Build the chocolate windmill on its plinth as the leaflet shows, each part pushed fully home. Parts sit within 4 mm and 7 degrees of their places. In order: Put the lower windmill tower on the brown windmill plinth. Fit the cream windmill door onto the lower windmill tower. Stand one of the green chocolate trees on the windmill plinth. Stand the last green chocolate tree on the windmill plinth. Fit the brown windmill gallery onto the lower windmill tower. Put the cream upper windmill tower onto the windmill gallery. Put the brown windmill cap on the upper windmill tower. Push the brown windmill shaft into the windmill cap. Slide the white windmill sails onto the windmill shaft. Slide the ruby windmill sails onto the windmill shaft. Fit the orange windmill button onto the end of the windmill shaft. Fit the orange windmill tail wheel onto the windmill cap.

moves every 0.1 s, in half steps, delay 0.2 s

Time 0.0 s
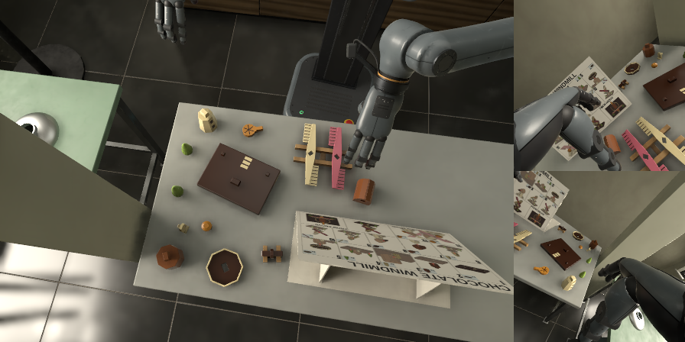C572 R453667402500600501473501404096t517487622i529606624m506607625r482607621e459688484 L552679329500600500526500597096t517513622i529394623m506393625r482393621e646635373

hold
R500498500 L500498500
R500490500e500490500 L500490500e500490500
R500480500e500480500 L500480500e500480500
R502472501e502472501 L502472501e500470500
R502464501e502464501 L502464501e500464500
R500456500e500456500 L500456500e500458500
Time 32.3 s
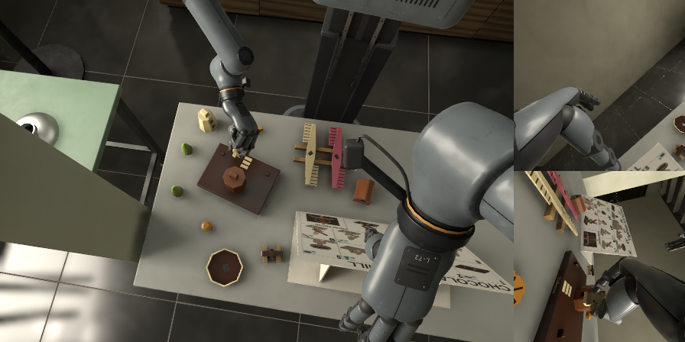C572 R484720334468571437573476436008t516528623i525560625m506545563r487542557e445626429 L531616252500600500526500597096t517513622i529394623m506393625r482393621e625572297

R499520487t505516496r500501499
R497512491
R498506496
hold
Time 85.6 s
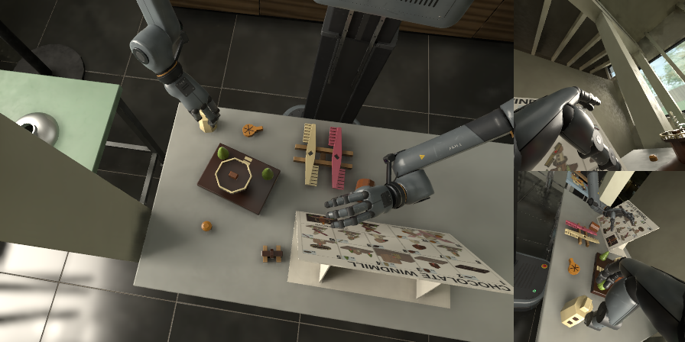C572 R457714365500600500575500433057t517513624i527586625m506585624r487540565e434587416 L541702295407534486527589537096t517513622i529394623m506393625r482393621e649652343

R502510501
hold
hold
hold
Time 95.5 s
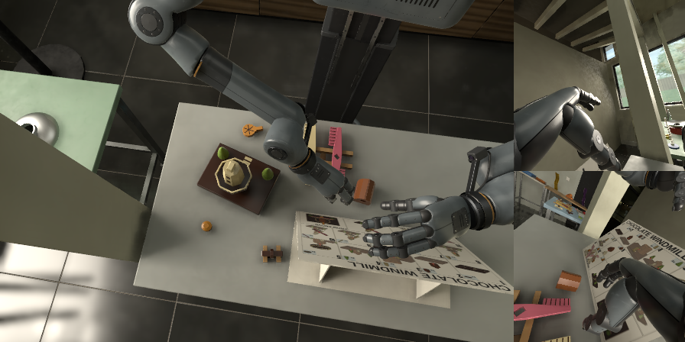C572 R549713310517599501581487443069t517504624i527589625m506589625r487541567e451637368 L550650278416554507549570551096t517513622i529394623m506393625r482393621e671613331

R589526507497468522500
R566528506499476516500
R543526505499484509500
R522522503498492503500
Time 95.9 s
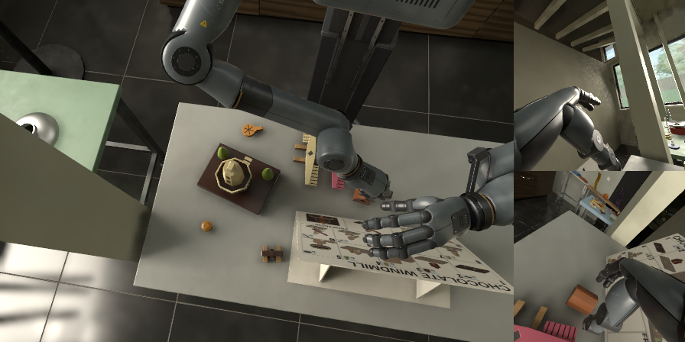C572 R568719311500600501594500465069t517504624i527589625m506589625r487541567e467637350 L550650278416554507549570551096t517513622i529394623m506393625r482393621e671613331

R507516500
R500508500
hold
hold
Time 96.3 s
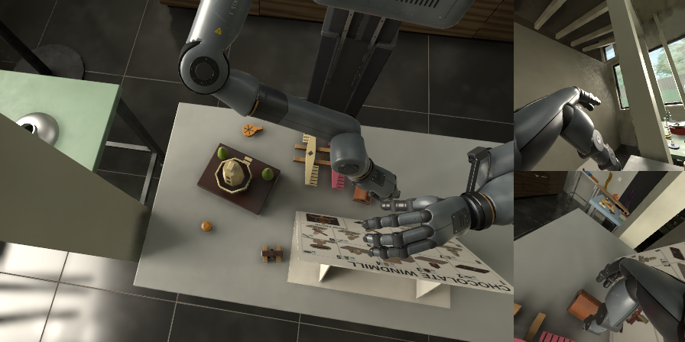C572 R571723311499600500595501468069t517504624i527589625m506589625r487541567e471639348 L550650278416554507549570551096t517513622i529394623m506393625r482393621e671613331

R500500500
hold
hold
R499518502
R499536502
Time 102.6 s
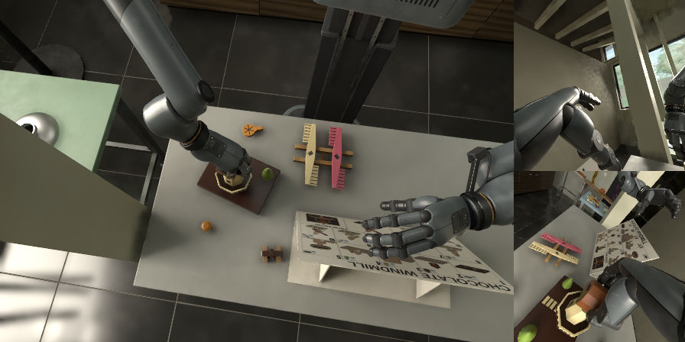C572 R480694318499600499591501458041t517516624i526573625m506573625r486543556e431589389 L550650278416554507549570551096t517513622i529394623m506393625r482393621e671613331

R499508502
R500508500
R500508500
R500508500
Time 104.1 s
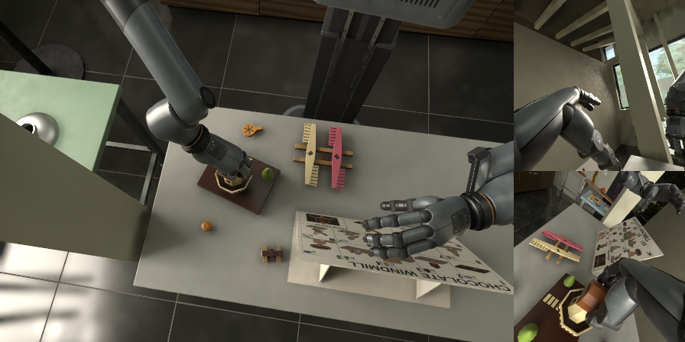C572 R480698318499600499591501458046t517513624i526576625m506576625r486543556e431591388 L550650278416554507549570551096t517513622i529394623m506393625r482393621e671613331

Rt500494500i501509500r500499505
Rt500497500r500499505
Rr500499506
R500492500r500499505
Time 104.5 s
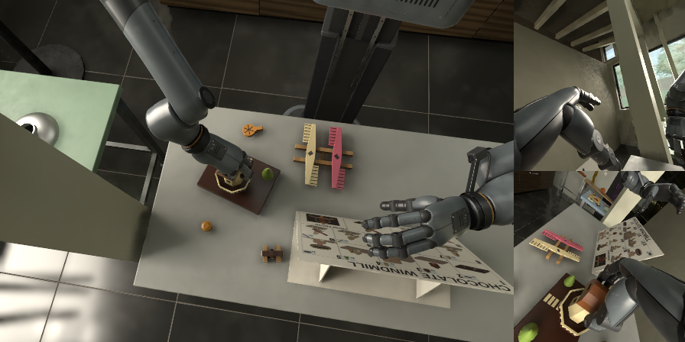C572 R480698318499600499591501458060t517508624i527584625m506585625r487541561e431591388 L550650278416554507549570551096t517513622i529394623m506393625r482393621e671613331

R500480500r500499504
R500468500
R502462501
R500462500
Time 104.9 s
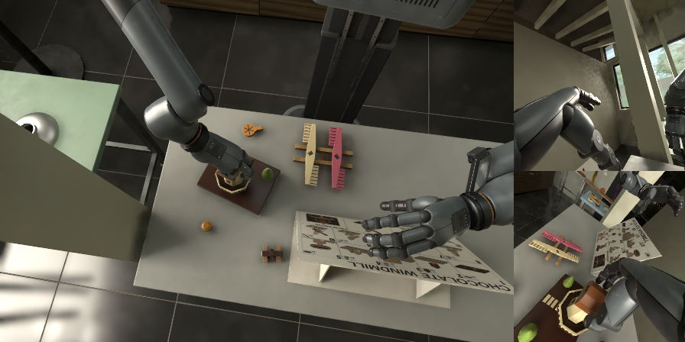C572 R480693318499600499591501458061t517508624i527585625m506585625r487540566e431589390 L550650278416554507549570551096t517513622i529394623m506393625r482393621e671613331

R500468500
R500478500
R500488500
R500496500
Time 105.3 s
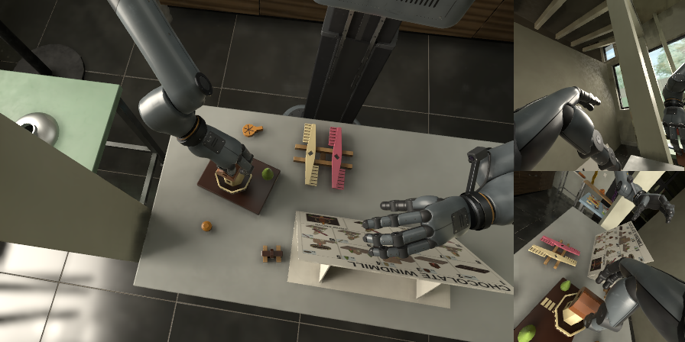C572 R480687319499600499591501458061t517508624i527585625m506585625r487540566e431585393 L550650278416554507549570551096t517513622i529394623m506393625r482393621e671613331

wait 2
Ri500501500m500499499
Rt500495501i501506501m500489496
Rt500488500i501511501m500470481
Rt500482499i502517499m500464464
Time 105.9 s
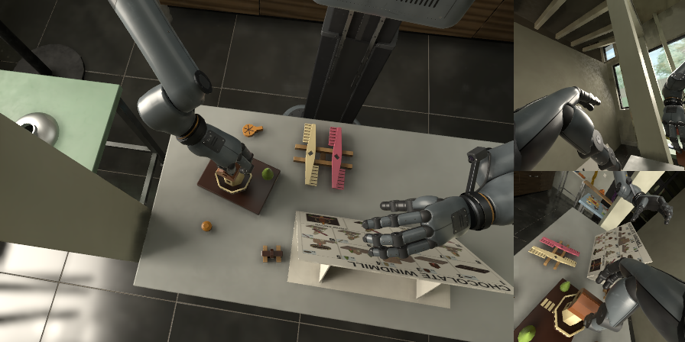C572 R480687319499600499591501458061t517507624i527587625m506582624r487540566e431585393 L550650278416554507549570551096t517513622i529394623m506393625r482393621e671613331

Rt500484498i501511499m500473461
Ri501508498
Rm500497489
Rm500499494
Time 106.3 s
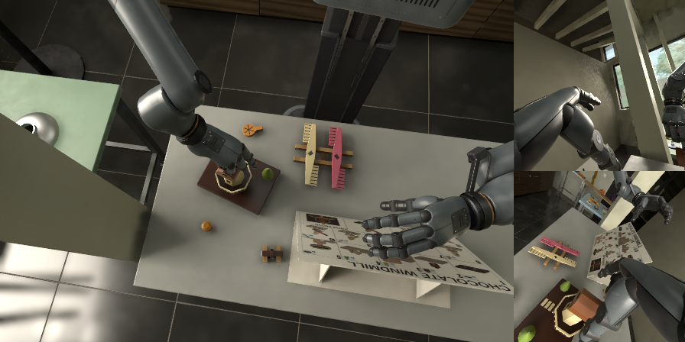C572 R480687319499600499591501458070t517488622i529603624m506544581r487540566e431585393 L550650278416554507549570551096t517513622i529394623m506393625r482393621e671613331

Rm500500495
hold
hold
R511490473499508502500t500505501i499496500e502496479
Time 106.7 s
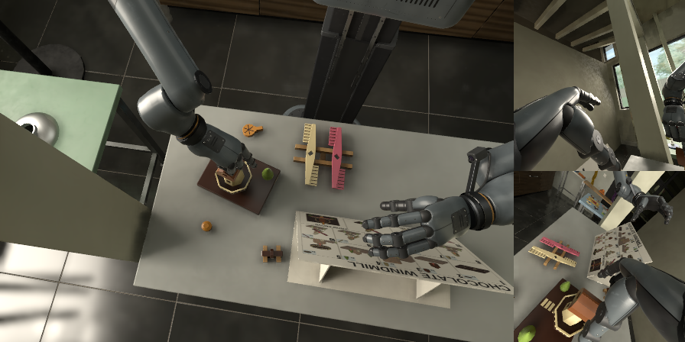C572 R480687319499600499591501458070t517487622i529602625m506544575r487540566e431585393 L550650278416554507549570551096t517513622i529394623m506393625r482393621e671613331

R521482447499516504500t500511502i499490500
R530476424500524510500t500513502i499490500
R533476411499530512500t500514501i499493499
R533488404497534512500t500511500i499493499
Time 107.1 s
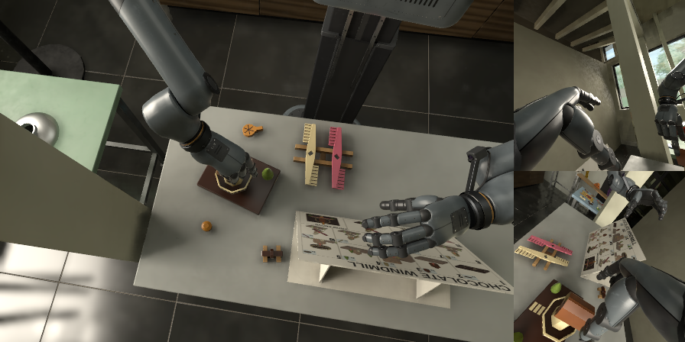C572 R485683306494600500584505446052t517499624i528591626m506544575r487540566e432585386 L550650278416554507549570551096t517513622i529394623m506393625r482393621e671613331

R528506405494538513500t500510500i499490500
R524530415489544512500t500510500i499489500
R523554426489552509500t500510500i499490500
R525570437489560502500t500503500i500497500
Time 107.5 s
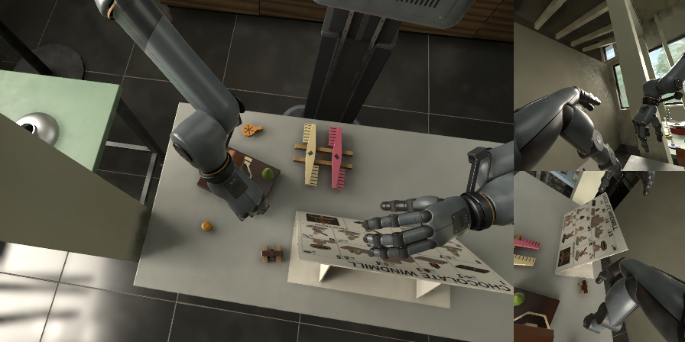C572 R490686286485599500563510423034t517512624i526579625m506544575r487540566e434594373 L550650278416554507549570551096t517513622i529394623m506393625r482393621e671613331

R527576446488568497500t500497500i500498500
R530578455490572490500t500500499i500498500
R533578462490576486500t500503500
R532578466491572484500t500504500
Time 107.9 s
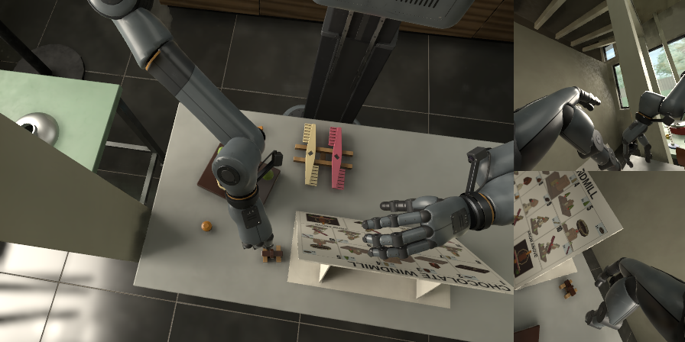C572 R497702275490599501517503401030t517514624i526576625m506544575r487540566e442620366 L550650278416554507550570551096t517513622i529394623m506393625r482393621e671613331

R529574471492562487500t500505500i499495499
R522566479494548491500t500502500i500500499
R513556487494532494500i500501500
R505540496498518496500e528524497
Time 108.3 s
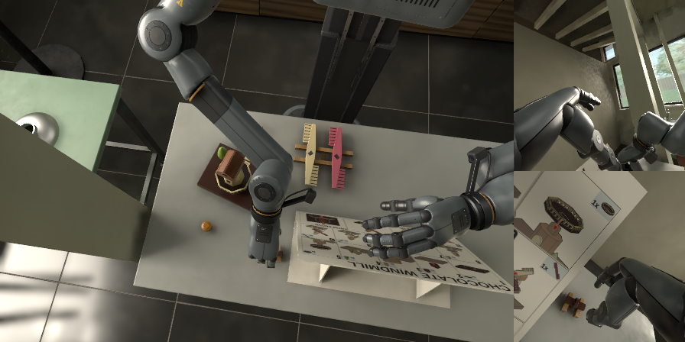C572 R503717269499600499476499403024t517518624i526573624m506544575r487540566e457640364 L550650278416554507549570551096t517513622i529394623m506393625r482393621e671613331

R500526500e512508496
R497512501
hold
hold
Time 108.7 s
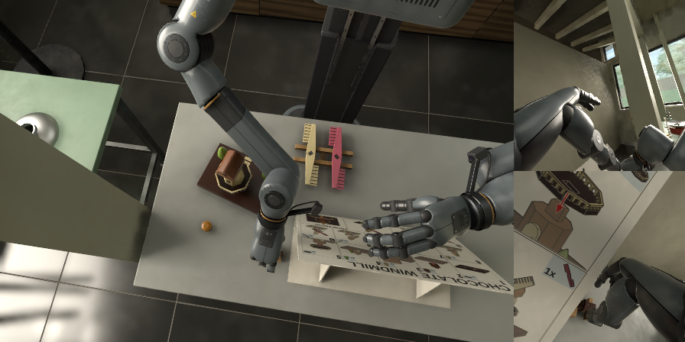C572 R503722268500600499471499404025t517518624i526575625m506544575r487540566e461643363 L550650278416554507549570551096t517513622i529394623m506393625r482393621e671613331

hold
R500518500
R500536500497500501500
R500544500
R500544500
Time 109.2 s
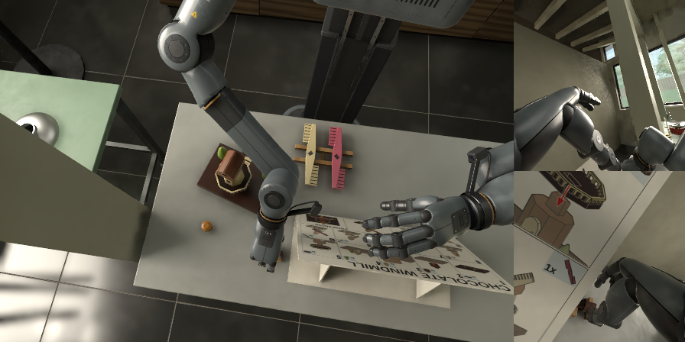C572 R503725268500600498471499404025t517518624i526575625m506544575r487540566e463645364 L550650278416554507549570551096t517513622i529394623m506393625r482393621e671613331

R502534501
R502520501
R500508500
hold
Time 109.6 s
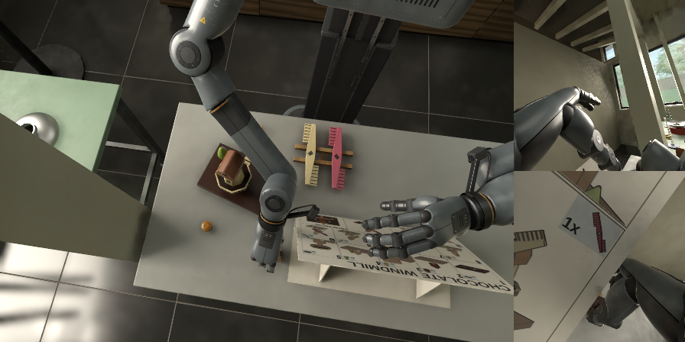C572 R503733268500600498471498404025t517518624i526575625m506544575r487540566e467648364 L550650278416554507549570551096t517513622i529394623m506393625r482393621e671613331

hold
Rt500503500i500497500
Rt500505500i500495500
Rt500505500i500495500
Rt500505500i499495500
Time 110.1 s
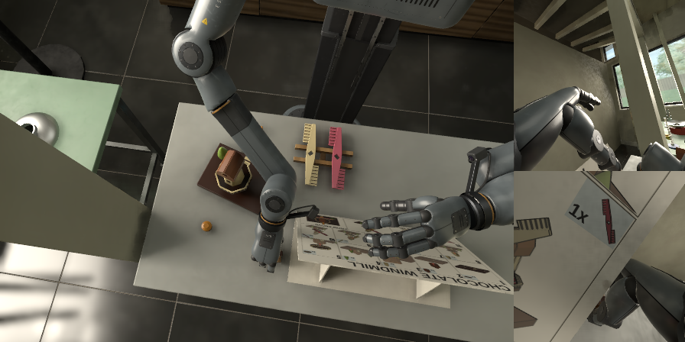C572 R503733268500600497471497404020t517521624i526571625m506544575r487540566e467648364 L550650278416554507549570551096t517513622i529394623m506393625r482393621e671613331

Rt500505500i500495500
Rt500505500i500495500
Rt500505500i500494500
Rt500505500i500494500
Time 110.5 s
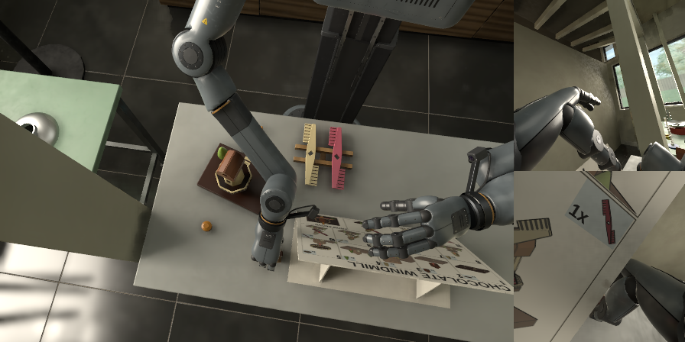C572 R503733268500600497471497404012t517526624i525565625m506544575r487540566e467648364 L550650278416554507549570551096t517513622i529394623m506393625r482393621e671613331

Rt500501499i500498499
Rt501507498i500493498m500500499r500500499
Rt501513496i499488495m500500497r500500497
Rt502516496i499485495
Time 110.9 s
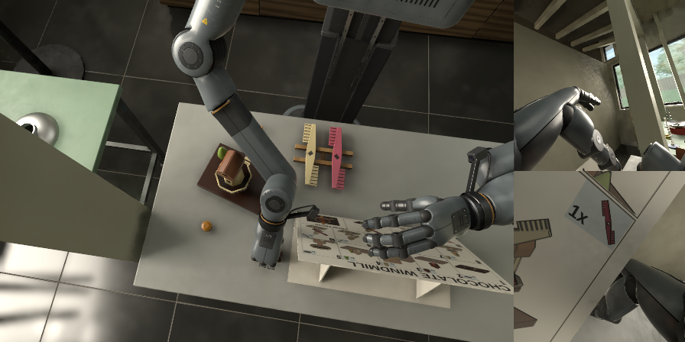C572 R503733268500600497471497404010t517528623i525563625m506544574r487540566e467648364 L550650278416554507549570551096t517513622i529394623m506393625r482393621e671613331

Rm500500497r500500497
R499496502t503516496m500500497r500500497
R499482504500498500500m500500497r500500497
R500464510498496499500i499485495m500500497r500500497e471482507
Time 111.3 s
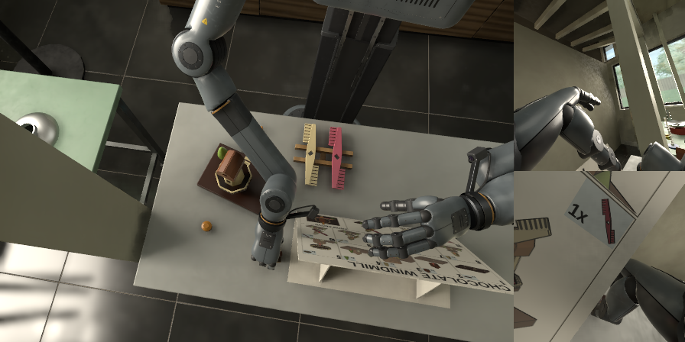C572 R503733268500600497471497404008t515529623i525563625m506544570r487540562e466648364 L550650278416554507549570551096t517513622i529394623m506393625r482393621e671613331

R499448526497490498500
R499440545494484494500t504515496m500500497r500501497
R497438565493476493500
R497438583490470490500m500500497
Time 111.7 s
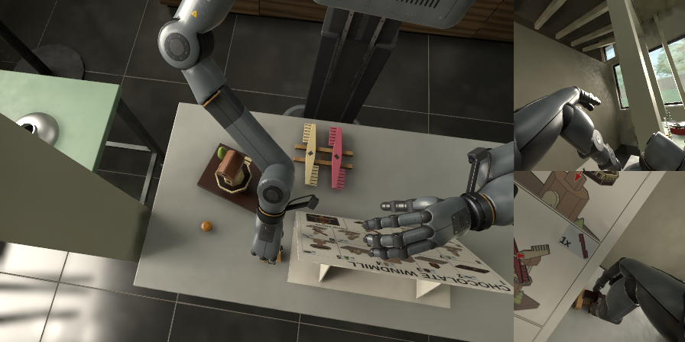C572 R503723273502600495478495403008t515529623i525563625m506544567r487540559e457643369 L550650278416554507549570551096t517513622i529394623m506393625r482393621e671613331

R497438594488466489500m500500497r500501499e428444584
R498436600488462489500e433432588
R498436600488462489500e446426591
R496436599490462490500
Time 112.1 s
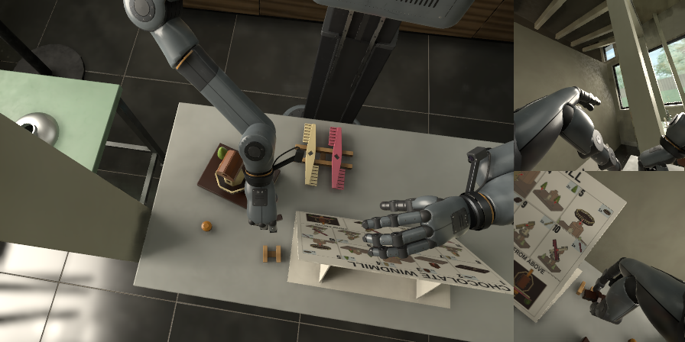C572 R503707295512598487505486401008t516529623i525563625m506544564r487542557e442632387 L550650278416554507549570551096t517513622i529394623m506393625r482393621e671613331

R490446597492458494500
R483456597497454501500
R470470598503450509500
R460482591508446517500
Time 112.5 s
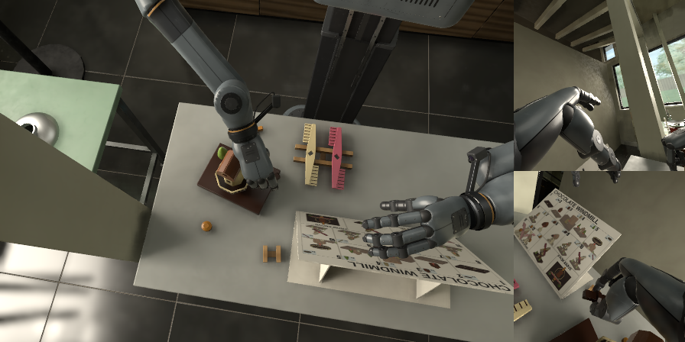C572 R500695317517598487536481408008t516529623i525563625m506544563r487542557e434613405 L550650278416554507549570551096t517513622i529394623m506393625r482393621e671613331

R455492578510446521500
R452498560510454521500
R456500536509466516500e499440480
R466502515508478510500
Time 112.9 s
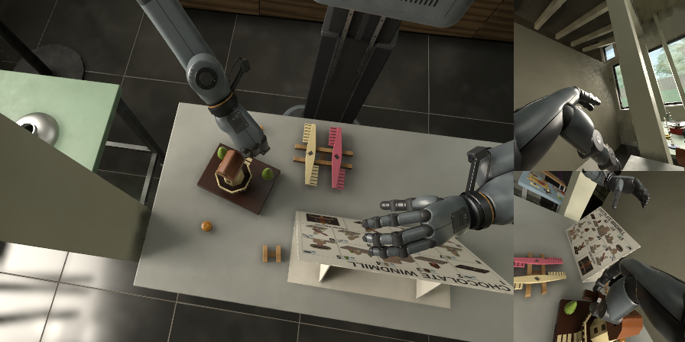C572 R492694331506600496565493425008t516529623i525563625m506544563r487542557e431591405 L550650278416554507549570551096t517513622i529394623m506393625r482393621e671613331

R476506503506488506500t505515496m500501500r500501499
R486502493
hold
R498500499
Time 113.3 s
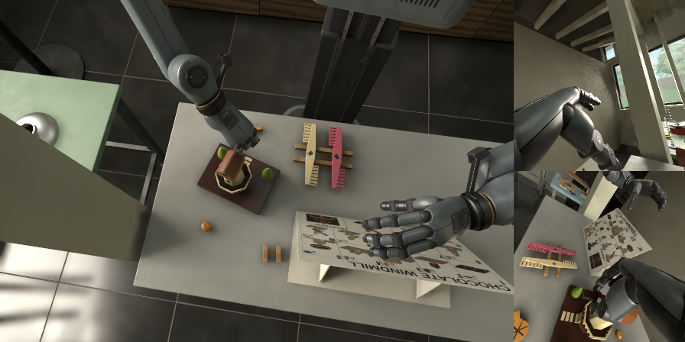C572 R486694332502600499573498432009t517529623i525563625m506545563r486543556e432587403 L550650278416554507549570551096t517513622i529394623m506393625r482393621e671613331

hold
hold
hold
R498500499
R496500495498498499500
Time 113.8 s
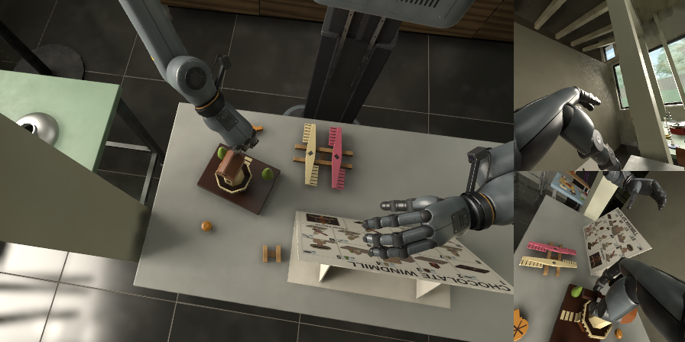C572 R486694332502600499573498432009t517529623i525563625m506545563r486543556e431587402 L550650278416554507549570551096t517513622i529394623m506393625r482393621e671613331

R494500491
R494502491498500499500
R497500491
R497500493
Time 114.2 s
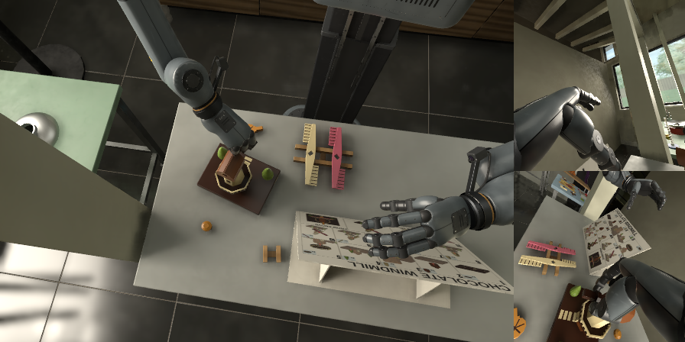C572 R485694330503600498574497432009t517529623i525563625m506545563r486543556e431588402 L550650278416554507549570551096t517513622i529394623m506393625r482393621e671613331

R496500492
R496502492
R496500492
R496500492
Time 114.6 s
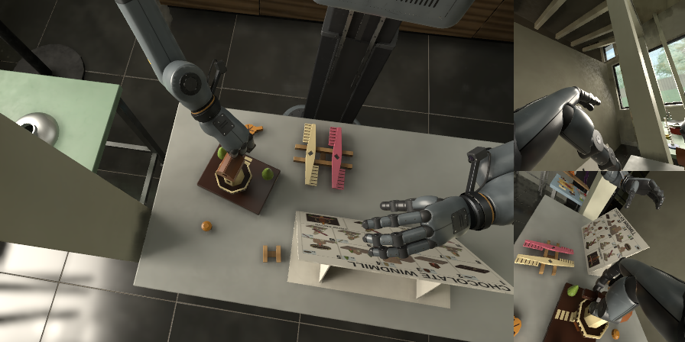C572 R484694329502600498574497432009t517529623i525563625m506545563r486543556e431589402 L550650278416554507549570551096t517513622i529394623m506393625r482393621e671613331

R497500491
R497500491
R496500492
R497500493
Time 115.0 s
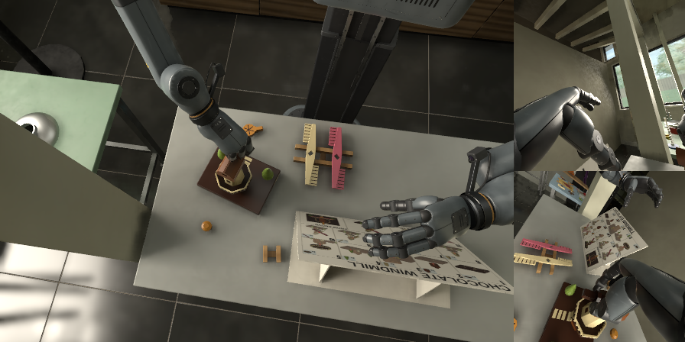C572 R484694327502600498574497432009t517529623i525563625m506545563r486543556e431589400 L550650278416554507549570551096t517513622i529394623m506393625r482393621e671613331

R499500494
hold
hold
Rt502512497i499489496
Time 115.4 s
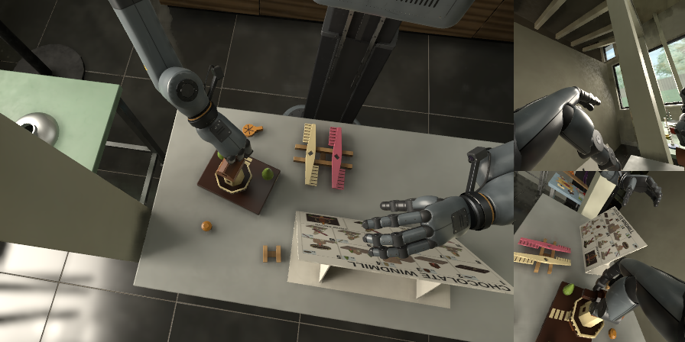C572 R483694326502600498574497432011t517527624i525564625m506545563r486543556e431590400 L550650278416554507549570551096t517513622i529394623m506393625r482393621e671613331

Rt501504499i500496499
Rt500499500i500501500
Rt500499500i500501500
Rt500498500i500502500
Rt500498500i500502500
Rt500494500i500506500m500500502r500499502
Rt500493500i501508500m500499506r500499505
Rt500495500m500498507r500499505
Rm500499507r500499505
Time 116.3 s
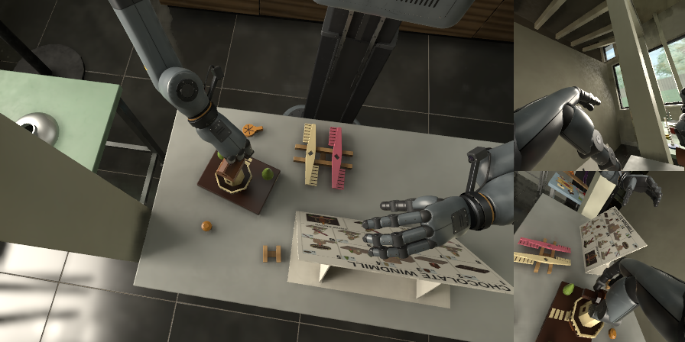C572 R483694326502600498574497432021t517521624i526571625m506544567r487542559e431590400 L550650278416554507549570551096t517513622i529394623m506393625r482393621e671613331

Ri500501500m500500505r500499505
Rm500501504r500499505
R500498500
R501488503
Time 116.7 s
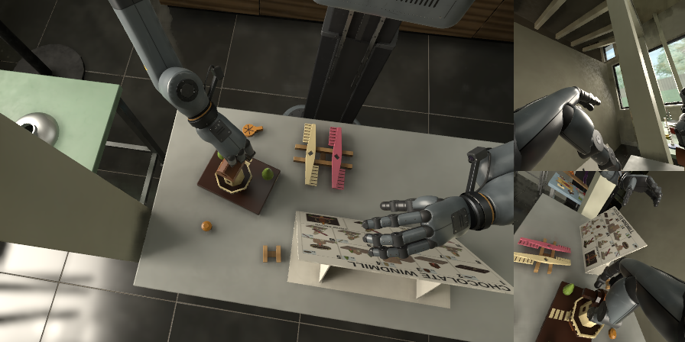C572 R483694326502600498574497432023t517520624i526573625m506544574r487540566e431590400 L550650278416554507549570551096t517513622i529394623m506393625r482393621e671613331

R503476507
R503466509
R502462511
R503466509
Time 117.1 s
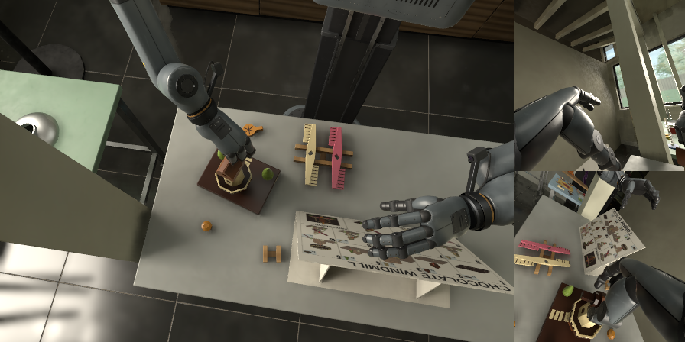C572 R484689327502600498574497432023t517520624i526573625m506544575r487540566e432586402 L550650278416554507549570551096t517513622i529394623m506393625r482393621e671613331

R503474507
R501484503
R502492501
hold
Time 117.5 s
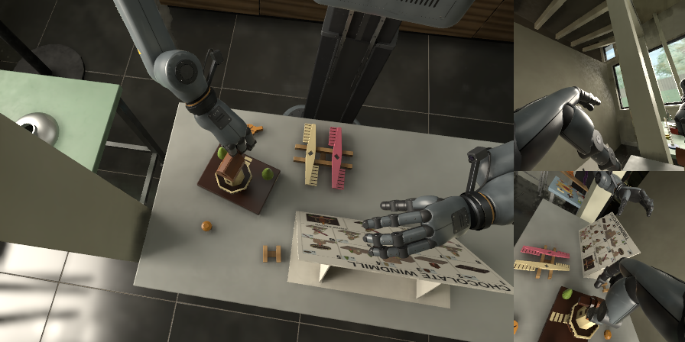C572 R484684328502600498573497432023t517520624i526573625m506544575r487540566e433582405 L550650278416554507549570551096t517513622i529394623m506393625r482393621e671613331

hold
hold
R520506509500496493500t500497500i500503500 L478516504501502496500
R545514519500492486500 L451534508500502490500
R564522527499490480500 L429548508499502487500
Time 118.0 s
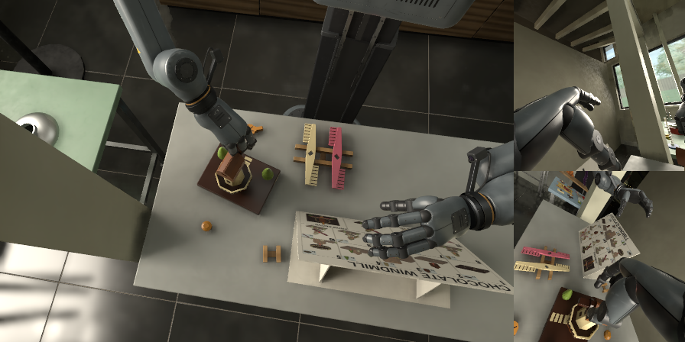C572 R485684329503600498574496433023t517520624i526573625m506544575r487540566e432582405 L549650278416555507550570551096t517513622i529394623m506393625r482393621e670614330

R575526529498488477500 L418556510498504484500
R584532530498486477500 L411564514495508479500
R589534529497486479500 L409568516491510477500
R586542522498486489500 L409570516487514472500
